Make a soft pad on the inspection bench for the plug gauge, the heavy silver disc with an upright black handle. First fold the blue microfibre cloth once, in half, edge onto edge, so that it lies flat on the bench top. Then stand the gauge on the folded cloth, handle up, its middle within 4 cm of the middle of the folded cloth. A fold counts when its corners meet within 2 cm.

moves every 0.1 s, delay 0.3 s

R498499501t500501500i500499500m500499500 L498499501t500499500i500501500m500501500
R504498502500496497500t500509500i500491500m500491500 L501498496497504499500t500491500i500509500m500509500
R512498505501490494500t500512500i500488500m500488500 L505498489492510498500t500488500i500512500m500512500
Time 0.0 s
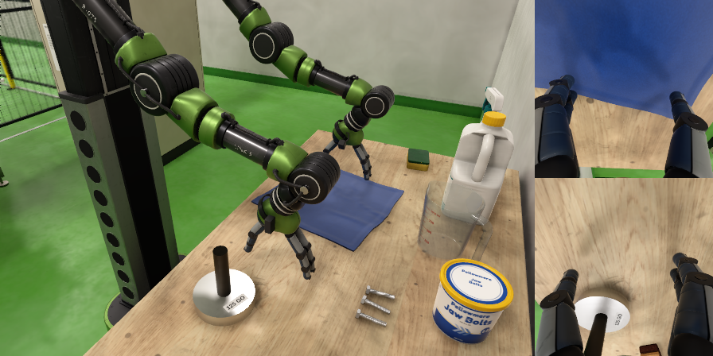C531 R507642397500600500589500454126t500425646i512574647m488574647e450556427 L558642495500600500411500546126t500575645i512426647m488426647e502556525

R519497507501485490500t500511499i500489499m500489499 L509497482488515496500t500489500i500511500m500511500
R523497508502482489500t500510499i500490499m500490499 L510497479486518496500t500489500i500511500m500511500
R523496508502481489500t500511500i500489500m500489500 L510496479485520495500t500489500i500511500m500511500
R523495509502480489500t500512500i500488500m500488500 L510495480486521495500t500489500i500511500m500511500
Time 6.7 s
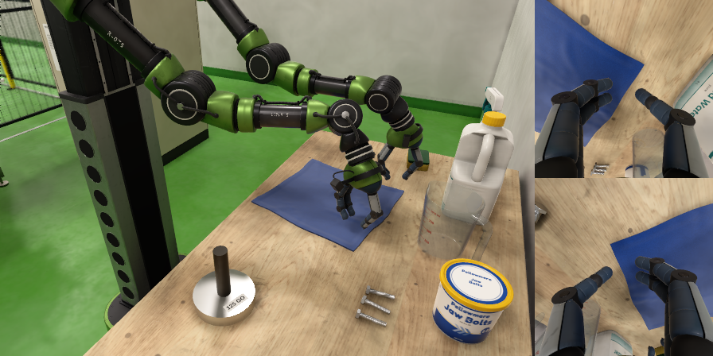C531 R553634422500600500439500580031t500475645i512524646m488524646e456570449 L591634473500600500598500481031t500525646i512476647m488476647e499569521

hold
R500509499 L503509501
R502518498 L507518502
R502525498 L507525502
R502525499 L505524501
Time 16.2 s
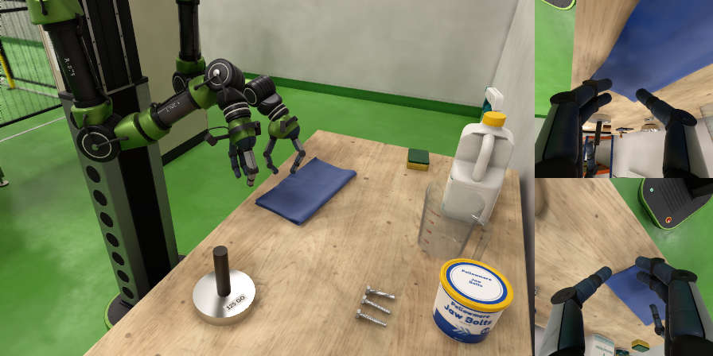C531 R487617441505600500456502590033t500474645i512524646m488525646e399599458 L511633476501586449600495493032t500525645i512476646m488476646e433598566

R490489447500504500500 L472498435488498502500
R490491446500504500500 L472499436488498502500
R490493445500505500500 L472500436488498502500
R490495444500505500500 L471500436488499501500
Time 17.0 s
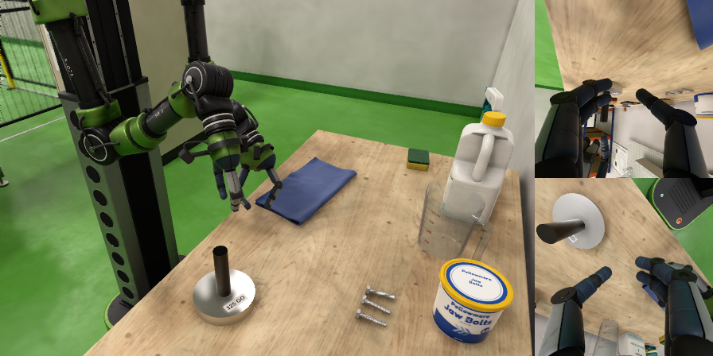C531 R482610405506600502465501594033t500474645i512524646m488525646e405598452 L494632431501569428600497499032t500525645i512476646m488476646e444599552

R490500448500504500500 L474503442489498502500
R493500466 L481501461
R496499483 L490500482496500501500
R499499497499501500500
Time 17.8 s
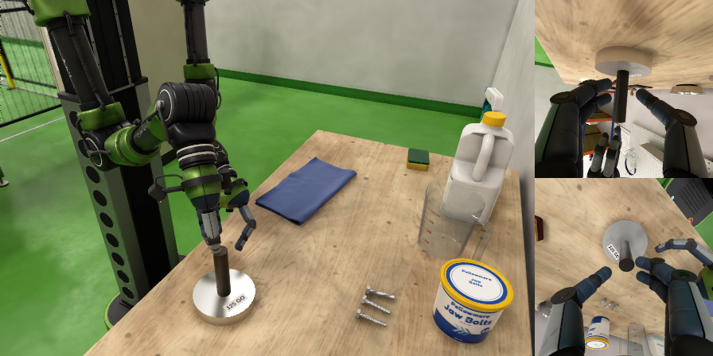C531 R478610376507600502472499596033t500474645i512524646m488525646e411596441 L480633398502554416600500502032t500525645i512476646m488476646e447596531

hold
R500499502 L502500501
R501499502
hold
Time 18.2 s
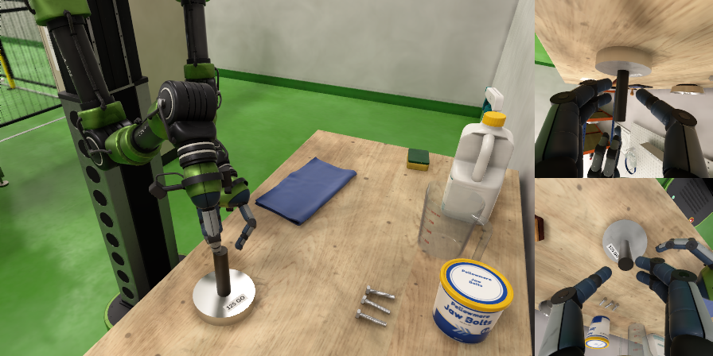C531 R478610377507600502473500596033t500474645i512524646m488525646e411596441 L480633399501553415600500501032t500525645i512476646m488476646e447596531

hold
hold
R500509502t500498500i500503500m500502500 L498504488t500503500i500497500m500497500
R500519503t500494500i500507500m500506500 L498508475t500507500i500493500m500493500
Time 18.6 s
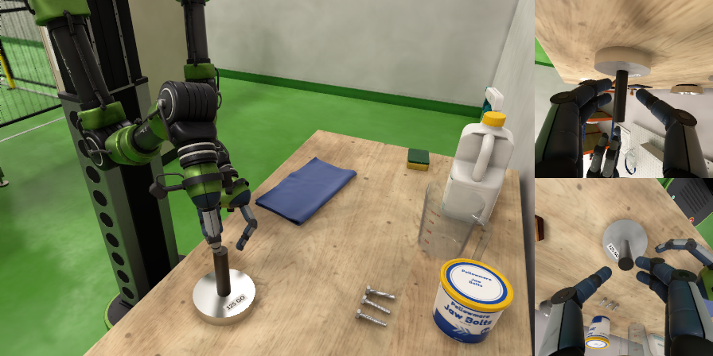C531 R478610377507600502473500596033t500474645i512524646m488525646e411596441 L481633399501553415600500501032t500525645i512476646m488476646e447596531

R501525503m500506500 L497511467
R502525503 L498511468m500496500
R503522502 L499510471
R503520503 L499508474
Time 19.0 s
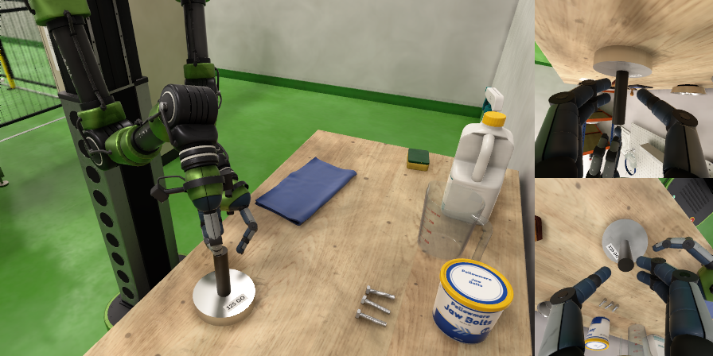C531 R478612377507600502473500596037t500472645i512526646m488526646e411596442 L481635395501553415600500501038t500528645i512473646m488473647e448595527

R502517503 L500507477
R502515503 L499506480
R501510502 L500504487
hold
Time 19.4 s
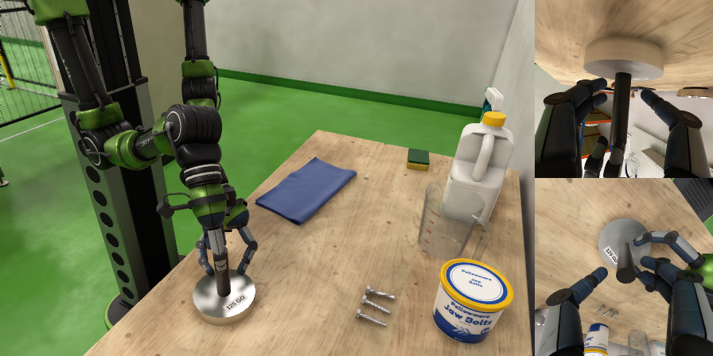C531 R479620377507600502473500596045t500468645i512531646m488531646e409597444 L481639384501553415600500502046t500532645i512469646m488469647e449590515

hold
hold
R500499502
hold
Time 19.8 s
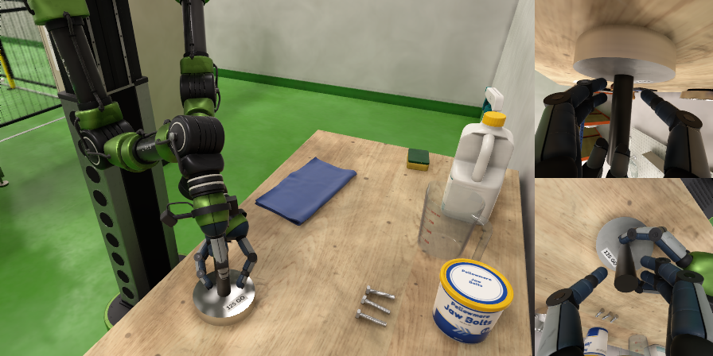C531 R480625377507600502473500596045t500468645i512531646m488531646e408597445 L481641379501553415600500501046t500532645i512469646m488469647e450586508

hold
hold
R500499502 L499499502
hold
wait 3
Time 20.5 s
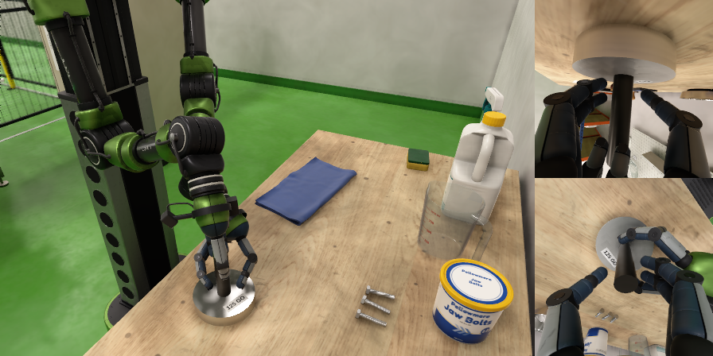C531 R480625377507600502473500596045t500468645i512531646m488531646e408597445 L481640379501553415600500501046t500532645i512469646m488469647e450586508

Rt500504500i500496500m500495500 Lt500496500i500504500m500505500
hold
Rt500504500i500495500m500495500 Lt500496500i500504500m500505500
Rt500504500i500496500m500495500 Lt500496500i500504500m500505500
Rt500504500i500496500m500495500 Lt500496500i500504500m500505500
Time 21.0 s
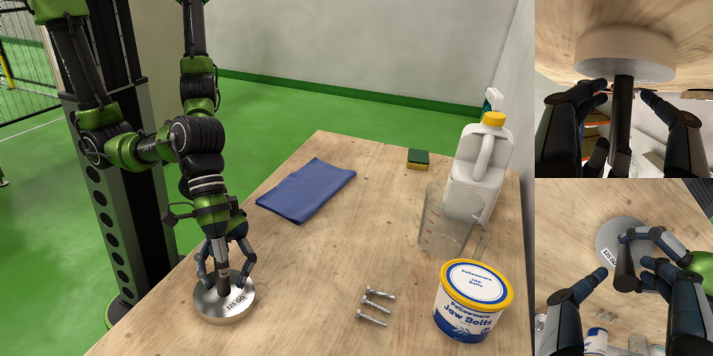C531 R480625378507600502473500596042t500470645i512529646m488529646e408597445 L480640379501553415600500501042t500531645i512470646m488471647e450586508

Rt500504500i500496500m500495500 Lt500496500i500504500m500505500
Rt500504500i500496500m500495500 Lt500496500i500504500m500505500
Rt500504500i500496500m500495500 Lt500496500i500504500m500505500
Rt500504500i500496500m500495500 Lt500496500i500504500m500502500
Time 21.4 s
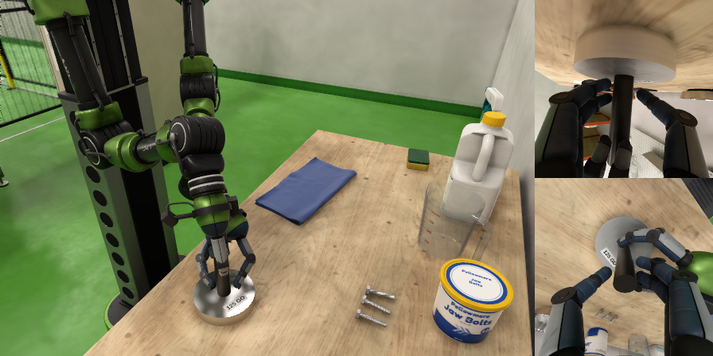C531 R480625378507600502473500596031t500475645i512524646m488523646e408597445 L480640379501553415600500501032t500526645i512475646m488477647e450586508

Rt500504500i500496500m500495500 Lt500496501i500504501m500499500
Rt500504500i500496500m500501500 Lt500496500i500499500
Rt500499500i500501500m500499500 Lt500495498i500504498m500506498
Rt500511496i500492497m500490496 Lt500484493i500514495m500516495
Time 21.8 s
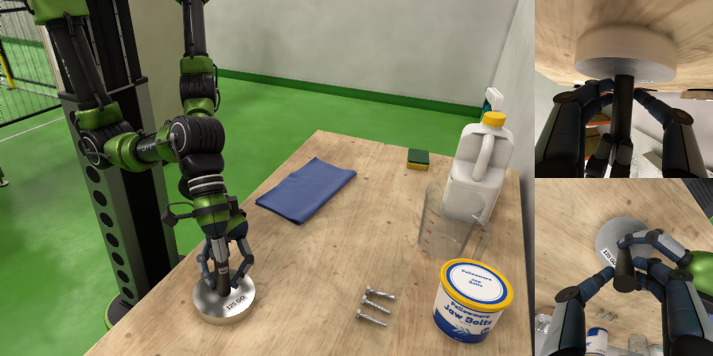C531 R480625378507600502473500596022t500480645i512519646m488518647e408597445 L480640379501553415600500501024t500521645i512479647m488480647e450586508

Rt500520491i500485494m500482493 Lt500475487i500523491m500524491
R500498501t500521491i500483494m500482493 L500497502t500473485i500525490m500525489
R499496502 L500496502t500473486
R499493502 L500493502
R499490502t500521491i500483494m500482493 L499489502
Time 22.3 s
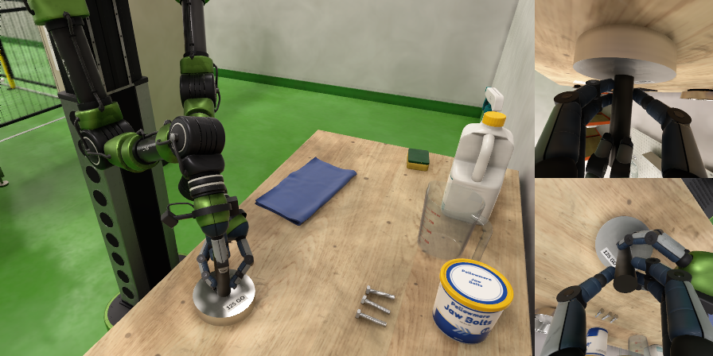C531 R480625377507600502473500596018t500482644i512518646m488516646e408597445 L480641379501553415600500501020t500518644i512480646m488482646e450586508

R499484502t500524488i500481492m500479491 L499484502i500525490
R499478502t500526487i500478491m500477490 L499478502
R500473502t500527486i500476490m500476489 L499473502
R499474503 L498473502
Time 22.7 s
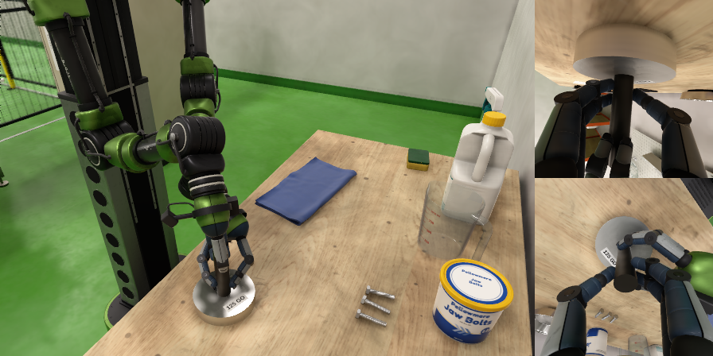C531 R480625377506600502473500596018t500482644i512518646m488516646e408597445 L480640379501554416600500501020t500518644i512480646m488482646e450587509

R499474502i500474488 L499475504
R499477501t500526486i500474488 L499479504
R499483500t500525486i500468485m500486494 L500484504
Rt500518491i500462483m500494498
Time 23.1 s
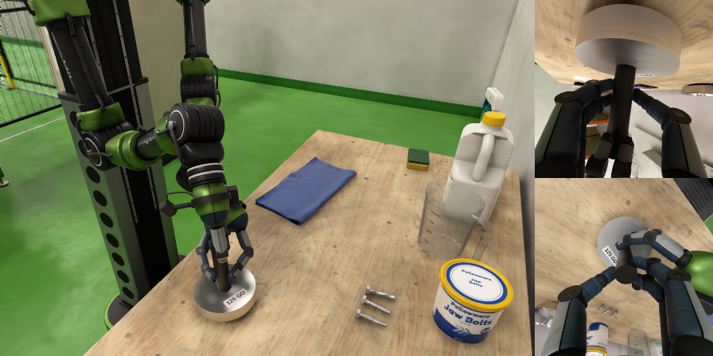C531 R480619378507600502473500596015t500485644i512521648m488512645e409597444 L480634379501554416600500501019t500517644i512480646m488483646e449588510

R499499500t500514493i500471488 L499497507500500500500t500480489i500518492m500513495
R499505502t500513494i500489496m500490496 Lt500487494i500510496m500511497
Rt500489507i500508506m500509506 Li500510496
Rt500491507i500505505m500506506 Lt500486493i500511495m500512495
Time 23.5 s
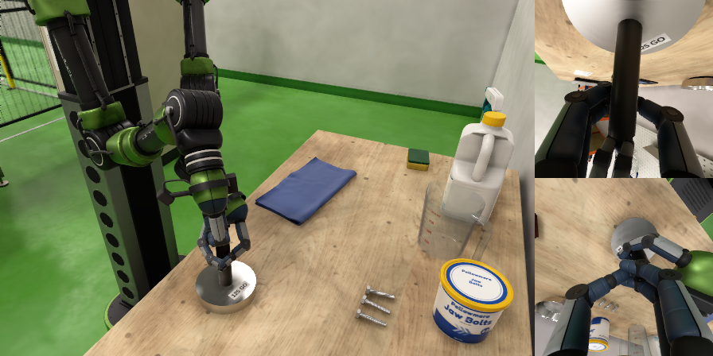C531 R480613377507600501473501596000t500499638i512502640m488500640e411596442 L480629378501553415600500501000t500502638i512496641m488498640e449588511

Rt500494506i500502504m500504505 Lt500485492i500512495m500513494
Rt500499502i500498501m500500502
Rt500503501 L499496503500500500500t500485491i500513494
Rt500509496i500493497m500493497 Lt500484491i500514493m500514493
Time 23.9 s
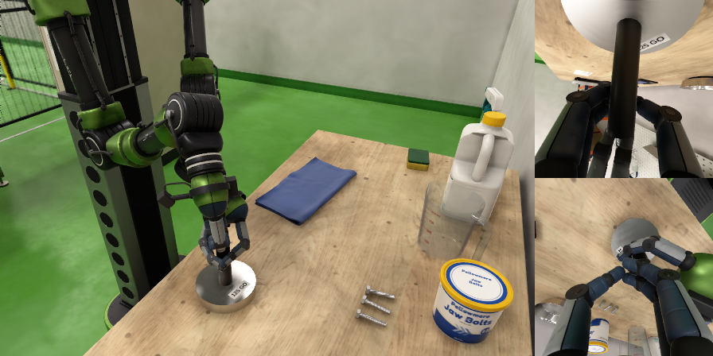C531 R480615377507600502473500596000t500492644i512507646m488505645e411596443 L481629379501553415600500502000t500501639i512496642m488498642e449588511

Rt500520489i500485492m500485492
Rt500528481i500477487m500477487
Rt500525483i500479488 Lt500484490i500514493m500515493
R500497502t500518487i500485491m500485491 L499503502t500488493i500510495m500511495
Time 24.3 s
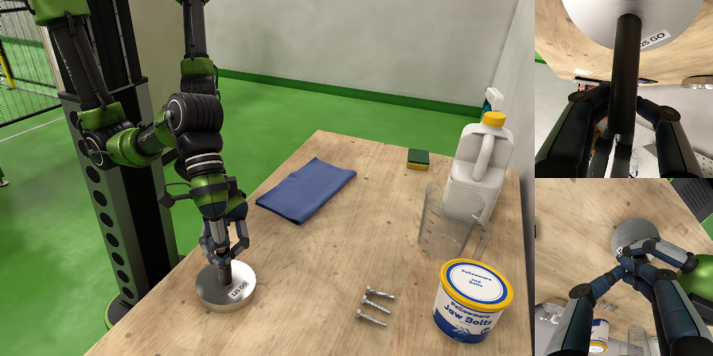C531 R480615377507600502473500596000t500495644i512504646m488503646e411596443 L481628379501552415600500501000t500501639i512497642m488499642e449588511

R500495501t500497498i500505499m500505499 Lt500505501i500495501m500495501
R500494501t500476504i500523503m500523503 L500503502t500525505i500479503m500480503
R499493501t500470504i500530503m500529503 L500503502t500530506i500473504m500474504
R499494501t500472504 L500503501t500526505i500476503m500474503
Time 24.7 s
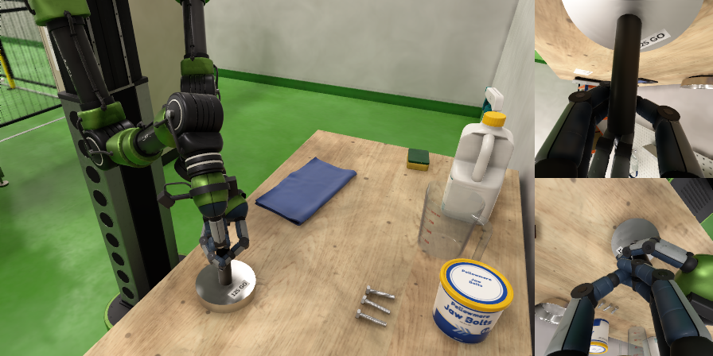C531 R480615377507600502473500596000t500501641i512500644m488499644e411596443 L481628379501552415600500501000t500501639i512497643m488499643e449588511

Rt500483501i500516501m500517501 L500504501t500513501
L499505501t500505500
L499506502i500498500
R500499503 L499507502
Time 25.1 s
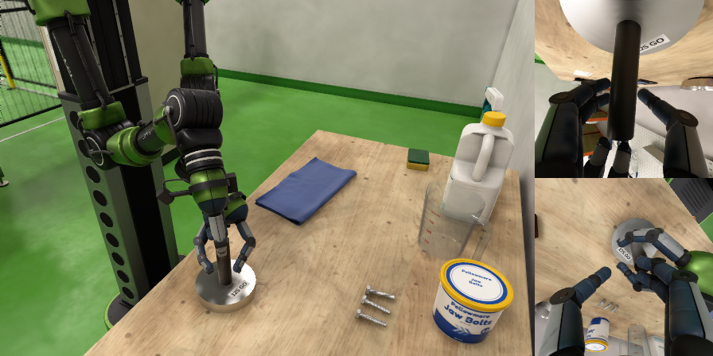C531 R480613377507600502473500596039t500471645i512528647m488526647e411596442 L481629379501553415600500502041t500530646i512471647m488473647e450588511

R500499504t500501501i500500499m500500499 L500507502
R500499507 L500508501
R500499509 L500508501
R500499512 L500509502
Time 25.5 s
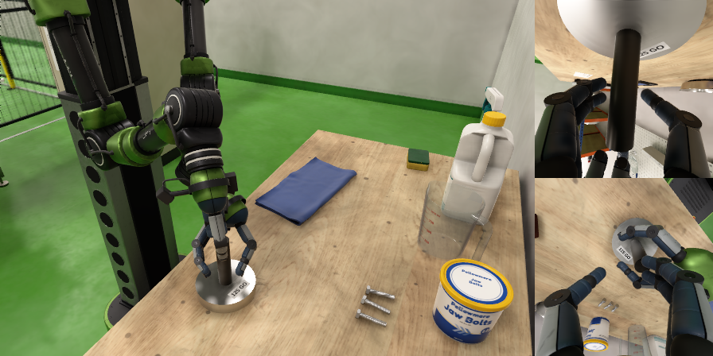C531 R480613377507600502473500596049t500466645i512532647m488533647e411596442 L480632379501553415600500502047t500533645i512468647m488468647e450588510

R499499514i500500501 L499509504
R499500515 L499508507
R500502514 L499508510
R500506512 L500507512
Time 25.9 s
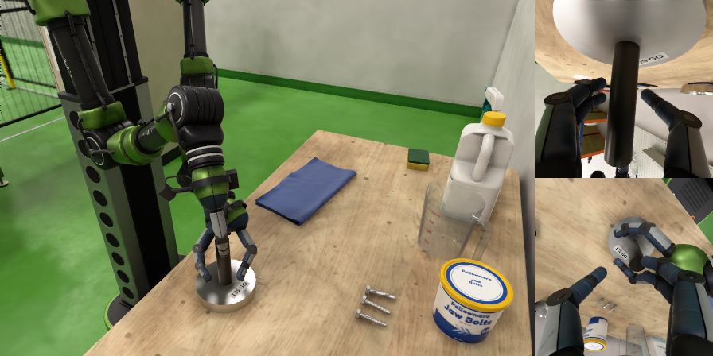C531 R480613380507600502473500596048t500467646i512532646m488532646e411596443 L481635379501553415600500502047t500533645i512468647m488468647e450587510

R500511509 L500507514
R499515507 L500506514
R500518504 L499506514
R500518503 L499503512
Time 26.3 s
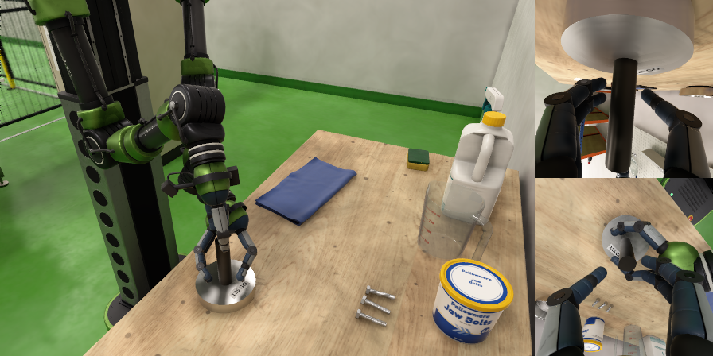C531 R480614384507600501473500596048t500467646i512532647m488532646e409597445 L481638381501553415600500502047t500533645i512468647m488468647e450588512

R500518502 L499503510
R499516502 L499501507
R499512501
R500507501
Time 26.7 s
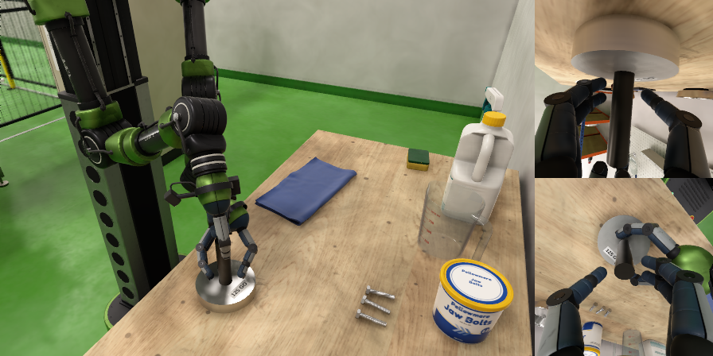C531 R480619385507600502473500596048t500467646i512532647m488532646e407597447 L480640385501553415600500502047t500533645i512468647m488468647e449590516

R500503501
hold
hold
L500499502
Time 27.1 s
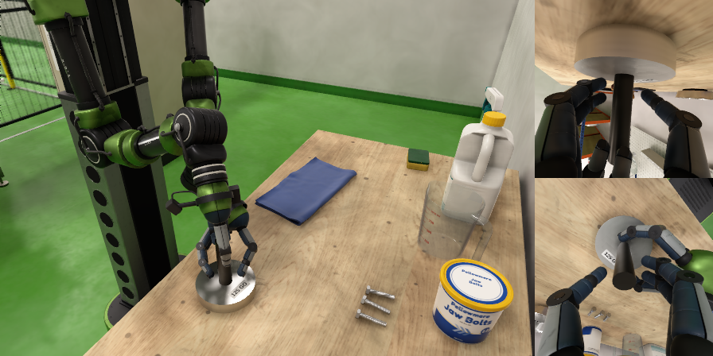C531 R480624385507600502473500596048t500467646i512532647m488532646e405598448 L480640386501553415600500502047t500533645i512468647m488468647e449591517

hold
Rt500505500i500495500m500497501 Lt500496500i500505500m500504500
R499499501i500494500m500496501 L499499501t500495500m500505500
R498499501t500505500i500494500m500495501 Lt500495500i500506500m500505500
Rt500506500i500494500m500495500 L498499501t500495500i500506500m500505500
Rt500506500i500494500m500494500 Lt500495500i500506500m500505500
Rt500506500i500494500m500494500 Lt500495500i500506500m500505500
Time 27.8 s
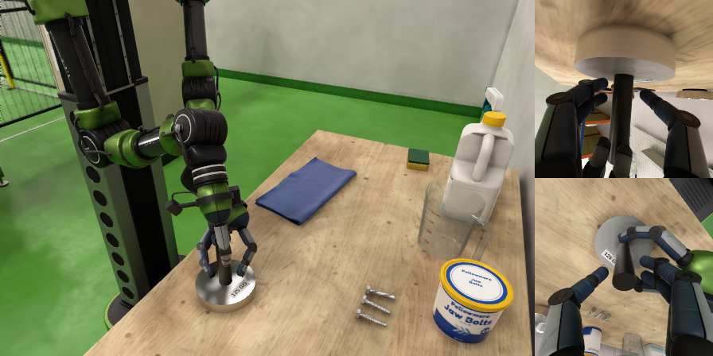C531 R480624385507600502473500596042t500471646i512529647m488530647e405598448 L480640387501553415600500502042t500530645i512471647m488471647e449591517

Rt500506500i500494500m500494500 Lt500495500i500506500m500505500
Rt500506500i500494500m500494500 Lt500495500i500506500m500505500
Rt500501500i500494500m500494500 Lt500495500i500506500m500505500
Ri500499499m500494499 Lt500501500i500501500m500505500
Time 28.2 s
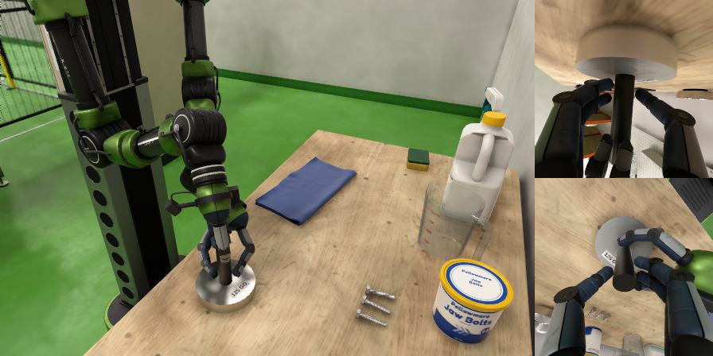C531 R480624385507600502473500596028t500477646i512522647m488524647e405598448 L480640387501553415600500502030t500524645i512478647m488476647e449591517

Ri500499499m500494499 Lt500498500i500503499m500501500
Rt500508497i500493498m500495498 Lt500486495i500512496m500509497
Rt500519492i500485495m500489495 Lt500474489i500520492m500517493
R500498501t500525489i500481493m500483493 L500498501t500468483i500526488m500524489
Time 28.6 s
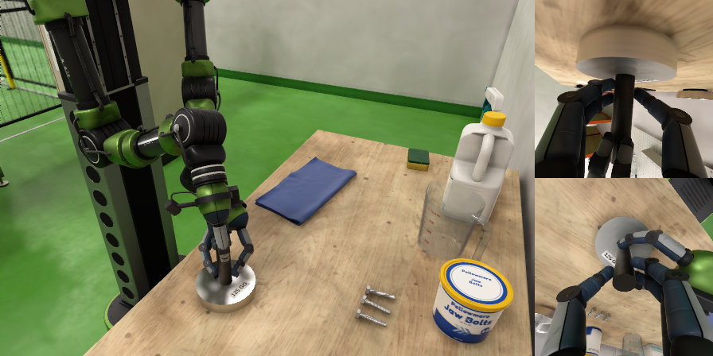C531 R480624385507600502473500596022t500478646i512518647m488517647e405598448 L480640387501553415600500502024t500522646i512481648m488481647e449591517

R500497501 L500497501i500526488
R500494502 L499494501i500527488
R499492502t500524489i500480492m500482493 L499492502
R499488502t500527487i500478490m500480491 L499488502
R499484502t500529485i500476489m500477490 L499485502
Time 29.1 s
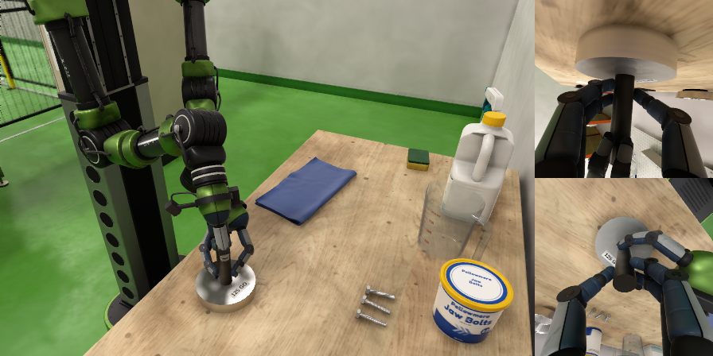C531 R480625385506600502473500596018t500481645i512517647m488516646e405598448 L480640386501553415600500502020t500519645i512482647m488482646e449591517

R500481502t500530484i500474488m500476489 L499482502
R499482503 L498482502
R499482503 L498483504
R499486502
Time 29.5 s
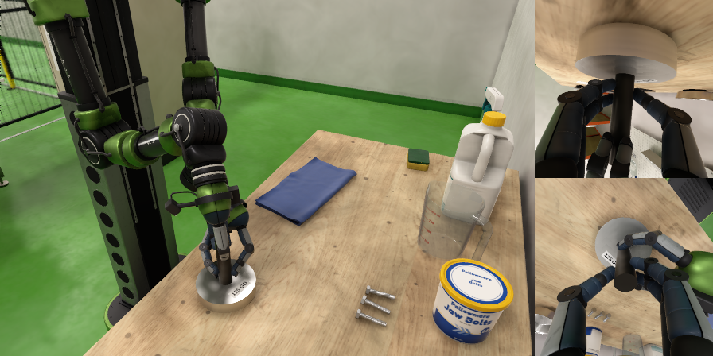C531 R480624385506600502473499596018t500482645i512517647m488516647e405598448 L480639386501554416600500502020t500519645i512482647m488482646e449591518

L499491503
hold
hold
hold
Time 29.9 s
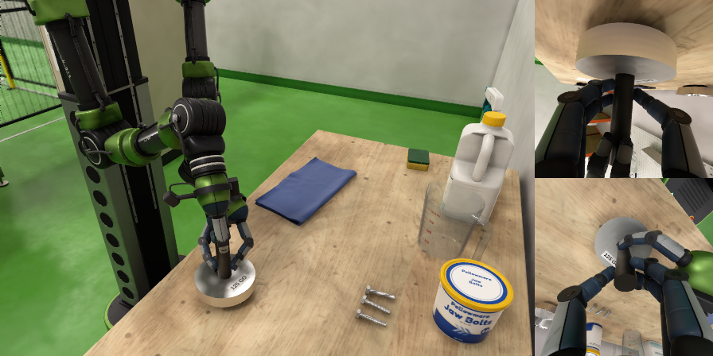C531 R480619385506600502473500596017t500482645i512517647m488517647e406598448 L480635386501553415600500502020t500519645i512482647m488482646e449592519

R504492512 L504493513
R510490523 L509492524
R516489534500499500500 L516491535500499499500
R520489541 L519491543
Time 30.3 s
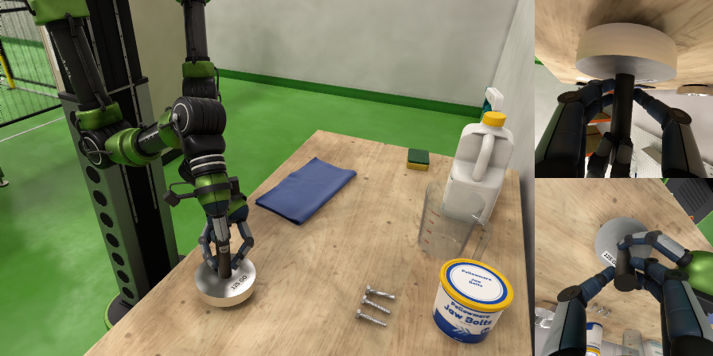C531 R480619385506600502473500596017t500482645i512517647m488517647e406598447 L480635386501553415600500502020t500519645i512482647m488482646e449592519

R523489548500498500500 L523491548
R525490552 L525491553499498500500
R527490556500498499500 L527491556
R529490558500498499500 L528491559499498500500
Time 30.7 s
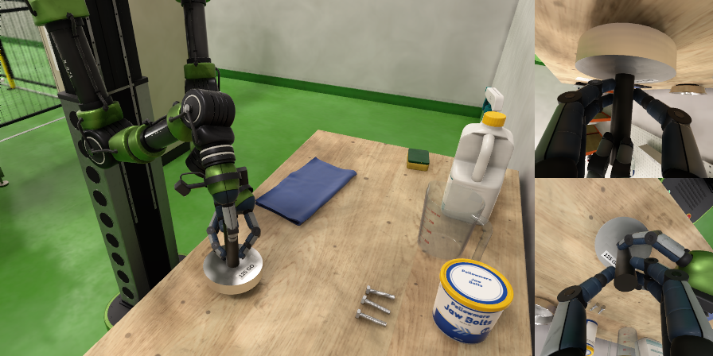C531 R484618393506600502472500596017t500482645i512517647m488517647e407598449 L485634395502554416600500502020t500519645i512482647m488482646e449595527

R529491560 L529491560
R530491561500498500500 L529492561499498499500
R530491561 L529492561499498499500
R530492561499498500500 L529493561
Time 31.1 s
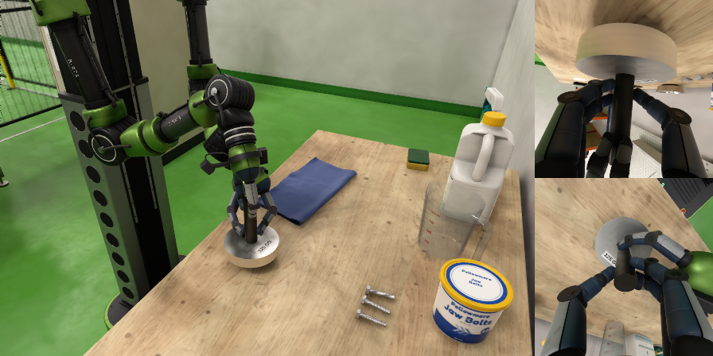C531 R493616410507600502470500595017t500482645i512517647m488517647e410597452 L494632412503554416600500504020t500519645i512482647m488482646e447598541

R530492560 L529493561499498500500
R530493560500498499500 L529493561499498500500
R529493560500498499500 L529493560499497500500
R529494560500498500500t500529485m500475488 L529494560t500471485m500524489
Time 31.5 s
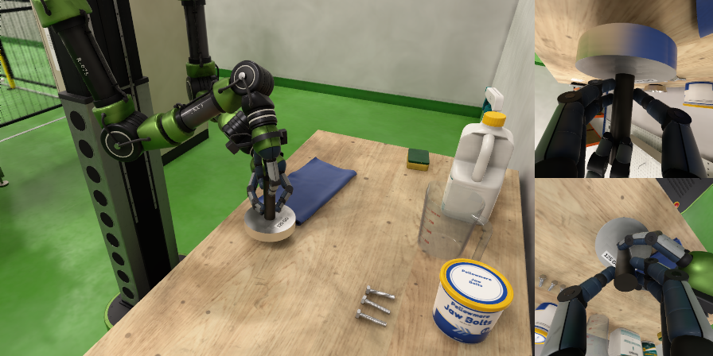C531 R504615430506600502468500595017t500482645i512517647m488517647e416596455 L504631432505553416600500506020t500519645i512482647m488482646e443599555

R529494560500498500500 L528495560500498499500
R529495559500498500500 L528496560500498499500
R529497559500498499500 L528497560500498499500
R529499559500498499500 L528499559499498499500
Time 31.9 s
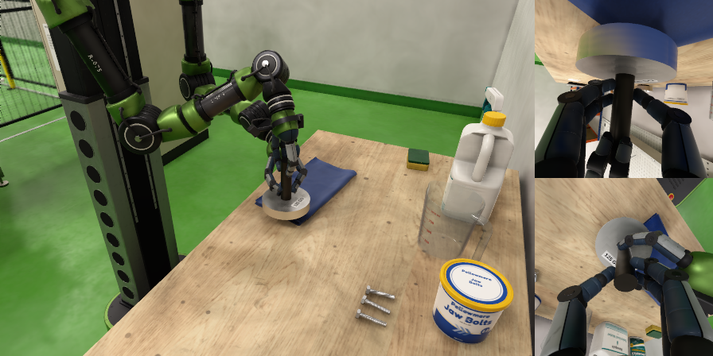C531 R514615450506600502466500594017t500482645i512517647m488517647e425593460 L514631452506553416600501508020t500519645i512482647m488482646e436599563

R527505555 L526505555499498499500
R523511548500498500500 L523511548499498499500
R515515533 L515515533
R507515518 L507515518
